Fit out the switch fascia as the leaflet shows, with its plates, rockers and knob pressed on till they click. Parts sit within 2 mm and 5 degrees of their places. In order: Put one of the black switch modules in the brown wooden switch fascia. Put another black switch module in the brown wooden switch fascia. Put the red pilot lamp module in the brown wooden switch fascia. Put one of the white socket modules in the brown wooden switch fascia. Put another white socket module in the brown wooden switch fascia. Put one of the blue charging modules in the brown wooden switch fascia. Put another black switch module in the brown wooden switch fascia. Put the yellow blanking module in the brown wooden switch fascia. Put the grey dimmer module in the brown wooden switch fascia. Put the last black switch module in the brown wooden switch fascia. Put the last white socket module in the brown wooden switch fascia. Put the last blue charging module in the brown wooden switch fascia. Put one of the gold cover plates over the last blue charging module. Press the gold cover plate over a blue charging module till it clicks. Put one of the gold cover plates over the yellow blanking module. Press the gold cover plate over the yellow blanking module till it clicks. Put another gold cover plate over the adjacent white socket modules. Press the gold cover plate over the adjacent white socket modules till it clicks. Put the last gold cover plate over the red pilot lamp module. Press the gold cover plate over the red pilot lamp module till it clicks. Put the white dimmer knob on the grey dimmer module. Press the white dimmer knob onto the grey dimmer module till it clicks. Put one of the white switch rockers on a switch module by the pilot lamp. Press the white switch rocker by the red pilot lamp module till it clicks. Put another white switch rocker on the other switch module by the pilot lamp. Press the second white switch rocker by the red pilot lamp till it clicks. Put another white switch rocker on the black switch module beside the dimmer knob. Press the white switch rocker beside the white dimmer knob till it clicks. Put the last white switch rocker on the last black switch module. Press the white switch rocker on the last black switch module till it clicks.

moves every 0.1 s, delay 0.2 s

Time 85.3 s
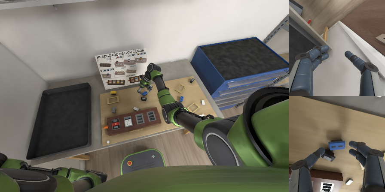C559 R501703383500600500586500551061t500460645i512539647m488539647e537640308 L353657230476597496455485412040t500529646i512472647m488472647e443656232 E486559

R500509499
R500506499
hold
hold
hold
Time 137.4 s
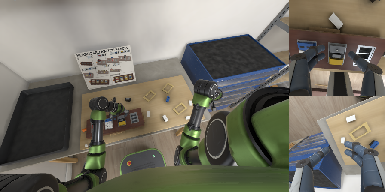C559 R593658335515597520401514502038t500472645i512527646m488527646e549656256 L457686323499600502597500524059t500539645i512462647m488462646e442656235 E486559

L500491499
hold
hold
hold
hold
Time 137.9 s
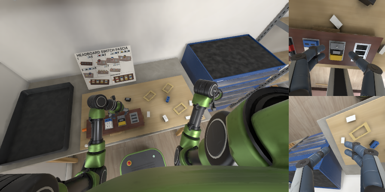C559 R593658335515597520401514502038t500472645i512527646m488527646e549656256 L457681323499600502597501524059t500539645i512462647m488462646e442656237 E486559

R500497499 L500497499
R500492499e500492501 L500492499e500492501
R500484499e500484500 L500485499e500484501
R500477499e500477500 L500478499e500477500
R500472498e501475502 L499472499e500474501
R500468498e501474505 L499467499e500474503
R500468499e501474504 L500468499e500474503
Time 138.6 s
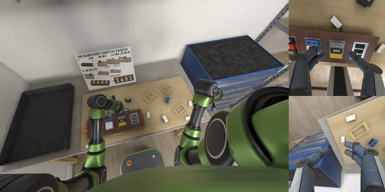C559 R593657335515597520401514502038t500472645i512527646m488527646e549656256 L458681323499600502597501524059t500539645i512462647m488462646e442656237 E486559

R500471499e501474503 L500471499e500474502
R500474499e500474500 L500475499e500474500
R500474499e500474500 L500475499e500474500
R499474499e500474500 L500474499e500474500
R499473499e500474501 L500473499e500474501
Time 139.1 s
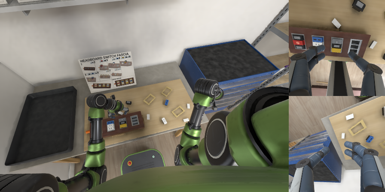C559 R593656335515597520401514502038t500472645i512527646m488527646e549656257 L457679323499600502597501524059t500539645i512462647m488462646e442656237 E486559

R499474499e500474500 L500474499e500474500
R500474499e500474500 L500474499e500474500
R500474499e500474500 L499475499e500474500
R500473498e500474501 L499474498e500474500
R500473498e500474501 L499473498e500474501
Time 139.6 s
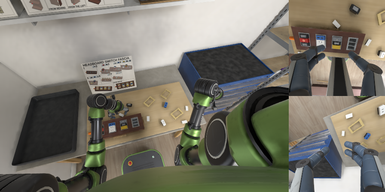C559 R593656335515597520401514502038t500472645i512527646m488527646e549656257 L458679323499600502597501524059t500539645i512462647m488462646e442656237 E486559

R500474498e500474500 L500474498e500474500
R500474499e500474500 L500474499e500474501
R500476499e500474499 L500476499e500474500
R500480499e499474497 L500479499e500474499
R500486499e499480496 L500486499e500480499
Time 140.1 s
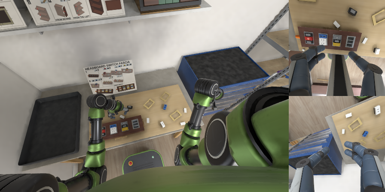C559 R593656334515597520401514502038t500472645i512527646m488527646e549656257 L457679323499600502597501524059t500539645i512462647m488462646e442656237 E486559

hold
hold
hold
R493504506500499500500t500498500i500502500m500502500 L490496499500498500500
R486511514500496501500 L479494500501495499500
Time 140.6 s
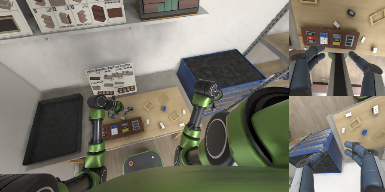C559 R593658335515597520401514502038t500472645i512527646m488527646e549656256 L457681323499600502597501524059t500539645i512462647m488462646e442656237 E486559

R475520525500492501500i500501500 L464491500502491499500
R466527533500489501500 L452489499502487499500
R456533539499485502500 L439486497503482499500
R448537542499482502500 L431484493504477500500
R442539542499479503500 L427483488505474500500
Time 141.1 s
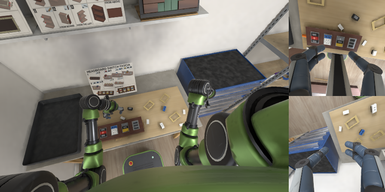C559 R586664342512597520401514495041t500470645i512528646m488529646e549656257 L447679323500600503595499532059t500539645i512462647m488462646e441656236 E486559

R438540539499477503500 L426482482505472500500
R435539535499476503500 L427482476506470501500
R433538531499475503500 L429482472506469502500
R431538527498474503500 L431482467506468502500
R429537523498473503500 L434482462505468502500
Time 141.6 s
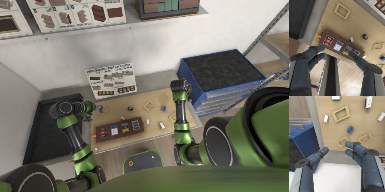C559 R563680360504598520407510466041t500470645i512528646m488529646e549656261 L418672318500600510576494564059t500539645i512462647m488462646e441656233 E486559

R427537519498473503500 L437482457505469503500
R426537515498473503500 L440482454504470504500
R425536510498473502500 L443482449504472504500
R424535505497473502500 L448482446503474504500
R423534501497473502500 L456483448503478503500
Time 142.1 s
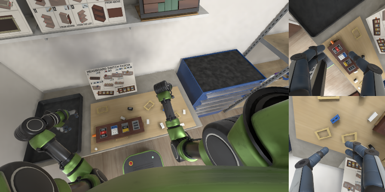C559 R532696370494599516426506433041t500470645i512528646m488529646e547655267 L389665303491598516541489591059t500539645i512462647m488462646e444656230 E486559

R423534497497474502500 L464485453502482503500
R424534493497475502500 L473488462501488502500
R424534489498476501500 L482492472500493502500
R425533484498478501500 L490495483
R427533481498480501500
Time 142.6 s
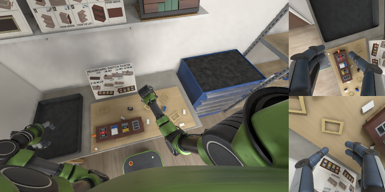C559 R500712371488599507457501410041t500470645i512528646m488529646e540654275 L371658283483597517512485598059t500539645i512462647m488462646e444656231 E486559

R437535481498482501500
R450537484498485501500
R469535489499490501500
R485529494499494501500
R495518497500497501500
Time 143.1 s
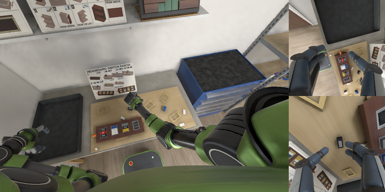C559 R471727364487599500484498401041t500470645i512528646m488529646e529650282 L368657279481597516510486598059t500539645i512462647m488462646e444656231 E486559

hold
R501502499
hold
hold
hold
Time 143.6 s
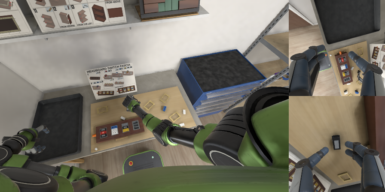C559 R467735363487599499489497401041t500470645i512528646m488529646e526648285 L368657279481597516510486598059t500539645i512462647m488462646e443656231 E486559

hold
R502499500 L502499500
hold
R502499500
L502499499
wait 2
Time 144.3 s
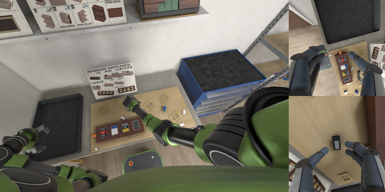C559 R467735363487599499489497401041t500470645i512528646m488529646e526648285 L368657279481597516510486598059t500539645i512462647m488462646e444656231 E486559

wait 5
R500505499
R500510498500499500500
R500513498
R500512498
R501510499
R501509499
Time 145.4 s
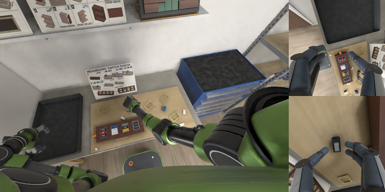C559 R467738363487599499490497401041t500470645i512528646m488529646e525648286 L368657279481597516510486598059t500539645i512462647m488462646e444656231 E486559

hold
hold
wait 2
Rt500508500i500492500m500492500
Rt500503500i500498500m500498500
Rt500513496i500491498m500490498
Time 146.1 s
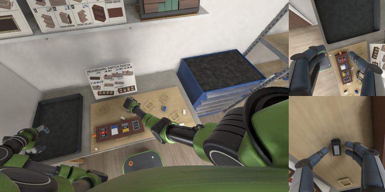C559 R467741363487599499490497401041t500470645i512528646m488529646e524647287 L368657279481597516510486598059t500539645i512462647m488462646e444656231 E486559

Rt500505500i500495500m500495500
Ri500496501
Rt500501502i500498501m500497501
Rt500505499i500496499m500495499
Rt500517493i500486495m500486495
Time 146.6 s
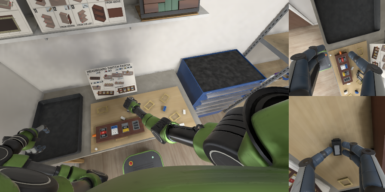C559 R467741363487599499490497401023t500480645i512520646m488520646e524647287 L368657279481597516510486598059t500539645i512462647m488462646e444656231 E486559

Rt500502500i500498500m500499500
Rt500505499i500496499m500496499
Rt500509497i500492498m500492498
Rt500511496
Rt500509497
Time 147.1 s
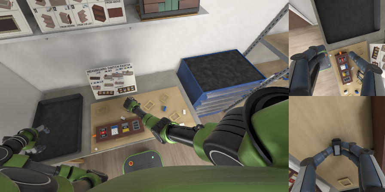C559 R467741363487599499490497401019t500482645i512518646m488518646e524647287 L368657279481597516510486598059t500539645i512462647m488462646e444656231 E486559

Rt500507498i500493498m500493498
R501495499t500506498i500494498m500494498
R501487499i500495498m500495498
R502475498500499500500t500505499i500496499m500496499
R503462495500497499500
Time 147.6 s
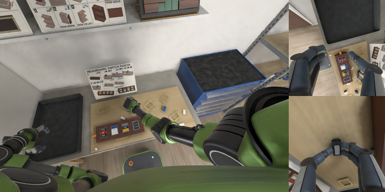C559 R467741363487599499490497401018t500483645i512518646m488518646e524647287 L368657279481597516510486598059t500539645i512462647m488462646e444656231 E486559

R506458486500495498500
R509461473500492496500t500504499i500496499
R515473456500490495500t500503499i500497499m500497499
R520485440500487494500t500502499i500498499m500498499
R525494429500485493500
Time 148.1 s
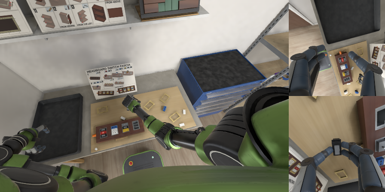C559 R468727359489599498495498400019t500482645i512518646m488518646e530651280 L368657279481597516510486598059t500539645i512462647m488462646e444656231 E486559

R526498423500484493500i500499500
R526501426500485494500t500504499i500497500m500497500
R523505435500488495500t500506498i500495499m500495499
R518510451500492496500
R511515468499495498500
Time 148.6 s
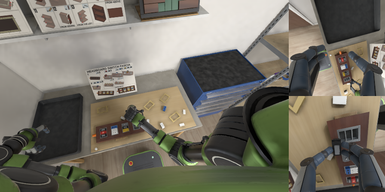C559 R477723331499600498515498401020t500482645i512519647m488518646e547656260 L368657280481597516510486598059t500539645i512462647m488462646e444656232 E486559

R506514483499497499500t500504499i500496499m500496499
R503510493t500503499i500497499m500497499
Rt500502499
Ri500498499m500498499
hold
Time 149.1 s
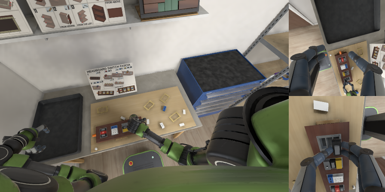C559 R482728318502600498523497403019t500482645i512518647m488518647e555656254 L368657280481597516510486598059t500539645i512462647m488462646e443656232 E486559

Rt500504499i500497499m500497499
Rt500506498i500495498m500495498
Rt500508498i500494498m500494498
Rt500507498
hold
hold
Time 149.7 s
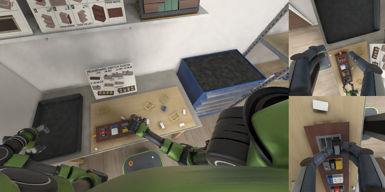C559 R482729317502600498523497403018t500482645i512518646m488518646e555656254 L368657280481597516510486598059t500539645i512462647m488462646e443656232 E486559

R501504499501500499500
R501509499502499497500
R501511499t500506498i500495499m500495499
R500510499
R499507498
R497504498500500501500t500505499
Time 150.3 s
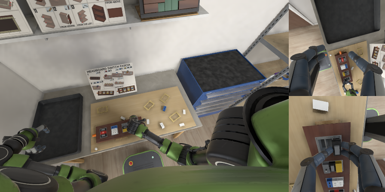C559 R482731318505600499524498403018t500482645i512518646m488518646e554656255 L368657280481597516510486598059t500539645i512462647m488462646e443656232 E486559

R499502499499500504500t500504499i500496499m500496499
R502502500498500508500
R505504500498500511500t500503499i500497499m500497499
R506505500498500512500t500502499i500498499m500498499
R505504500498500509500
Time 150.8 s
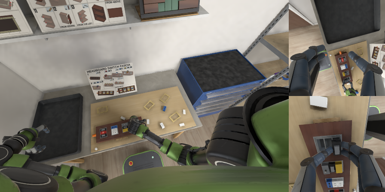C559 R481733317500600498524498403019t500482645i512518647m488518647e554656255 L368657280481597516510486598059t500539645i512462647m488462646e444656232 E486559

R503503500t500502500
Rt500504499i500497499m500497499
Rt500507498i500495499m500495499
Ri500496499
Rt500505498m500496499
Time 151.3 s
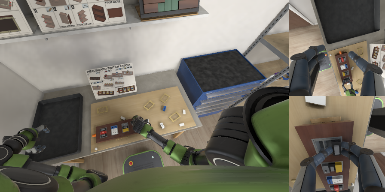C559 R482735318490599495525498403019t500481645i512518646m488518646e557655252 L368657280481597516510486598059t500539645i512462647m488462646e443656232 E486559

Rt500504499
Rt500503499i500497499m500497499
Rt500502500i500499500m500499500
Rt500501500i500500501m500499500
Rt500499500i500502500m500502500
Rt500497500i500503500m500503500
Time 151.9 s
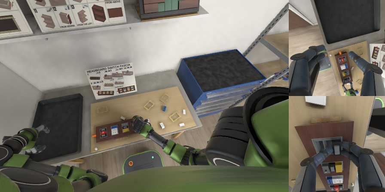C559 R482735318490599496524498403020t500481646i512518647m488518647e557655252 L368657280481597516510486598059t500539645i512462647m488462646e443656232 E486559

Rt500496499i500504499m500504499
Rt500492500i500508500m500508500
Rt500492500i500507500m500508500
hold
Ri500503500
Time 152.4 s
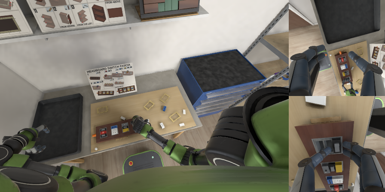C559 R482735318490599496524498403032t500475645i512524647m488524646e557655252 L368657280481597516510486598059t500539645i512462647m488462646e443656232 E486559

Rt500498500
R501495499
R502488499
R507481500500503500500
R517478500500509500500
R531480501500518500500
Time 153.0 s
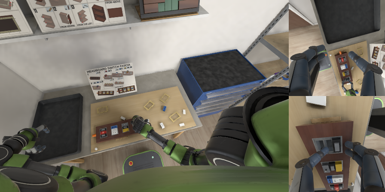C559 R482734318490599496524498403041t500470645i512529647m488528647e558655252 L368657280481597516510486598059t500539645i512462647m488462646e443656232 E486559

R547487502500529501500
R558493504500538501500
R563497504500545501500
R564499505500549500500
R564500505501551500500
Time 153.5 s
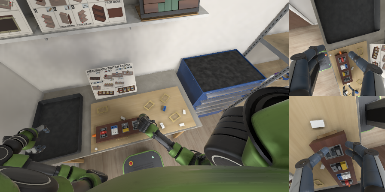C559 R496727319488599498495498400041t500470645i512529647m488528647e564654245 L368657280481597516510486598059t500539645i512462647m488462646e443656232 E486559

R564500505501551500500
R564501505501549500500
R559504504500543499500
R550510503500535499500
R536516502500525499500
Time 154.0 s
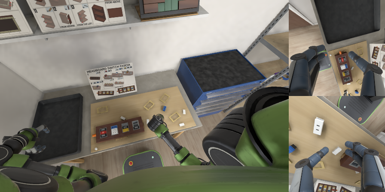C559 R523727321488599507430497428041t500470645i512529647m488528647e565652235 L368657280481597516510486598059t500539645i512462647m488462646e443656232 E486559

R522520501500516499500
R510517501500509499500
hold
hold
hold
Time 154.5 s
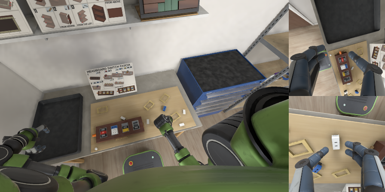C559 R537733322492599510409497458041t500470645i512529647m488528647e561652234 L368657280481597516510486598059t500539645i512462647m488462646e443656232 E486559

hold
hold
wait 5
R500505499501501500500
R500510499
R500513500
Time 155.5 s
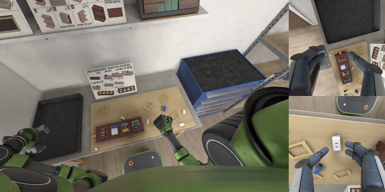C559 R538734322492599511409497459041t500470645i512529647m488528647e561652235 L368657280481597516510486598059t500539645i512462647m488462646e443656232 E486559

R500512500
R500511500
R500509499
R500506500
hold
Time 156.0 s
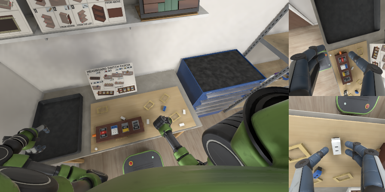C559 R537739322493599511409498460041t500470645i512529647m488528647e560652236 L368657280481597516510486598059t500539645i512462647m488462646e443656232 E486559

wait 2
Rt500504500i500495500m500496500
Rt500508500i500492500m500492500
Rt500508498i500493499m500494499
Rt500502500i500497500m500497500
Rt500504500i500495500m500495500
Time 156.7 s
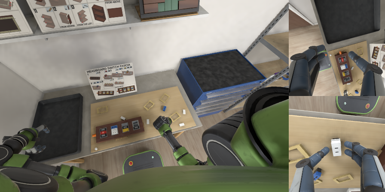C559 R537740322493599511409498460035t500474646i512525647m488525647e560653237 L368657280481597516510486598059t500539645i512462647m488462646e443656232 E486559

hold
Rt500504500
Rt500510497i500492498m500492498
R501499499t500514495i500489496m500489496
R501493499t500511496m500491497
